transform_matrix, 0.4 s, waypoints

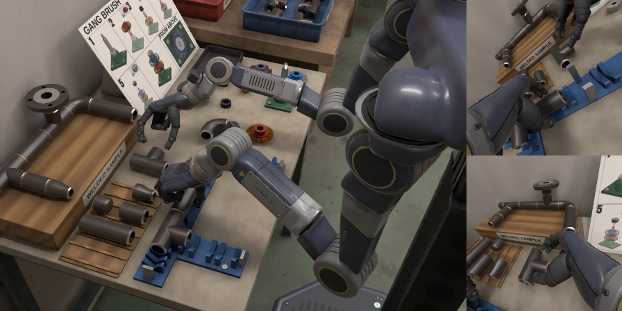R 599 -49 59, 2 69 -72, 100 -3 0, 54, tips 15 12 125, 24 81 125, 6 81 126, -10 40 67, -21 39 59. L 465 91 42, -1 -1 -100, -100 0 1, 52, tips 14 -13 124, 24 -80 126, 6 -80 126, -10 -40 66, -22 -39 59. Base. Camera 145 749 880, 21 -69 -69, -95 -32 2
right matrix: 0.023 0.999 0.022 0.599 0.724 -0.032 0.689 -0.049 0.690 0.000 -0.724 0.059; gripper: 0.054; thumb: 0.015 0.012 0.125; index: 0.024 0.081 0.125; middle: 0.006 0.081 0.126; ring: -0.010 0.040 0.067; little: -0.021 0.039 0.059
left matrix: -0.004 -1.000 -0.007 0.465 -1.000 0.004 -0.008 0.091 0.008 0.007 -1.000 0.042; gripper: 0.052; thumb: 0.014 -0.013 0.124; index: 0.024 -0.080 0.126; middle: 0.006 -0.080 0.126; ring: -0.010 -0.040 0.066; little: -0.022 -0.039 0.059
base: 0.000 0.000 0.000

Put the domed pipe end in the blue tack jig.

right matrix: 0.023 0.999 0.022 0.599 0.724 -0.032 0.689 -0.049 0.689 0.000 -0.725 0.060; thumb: 0.014 0.012 0.125; index: 0.023 0.081 0.125; little: -0.020 0.039 0.060
left matrix: 0.022 -1.000 0.002 0.467 -1.000 -0.023 -0.011 0.093 0.011 -0.001 -1.000 0.079; thumb: 0.015 -0.013 0.124; ring: -0.010 -0.041 0.065
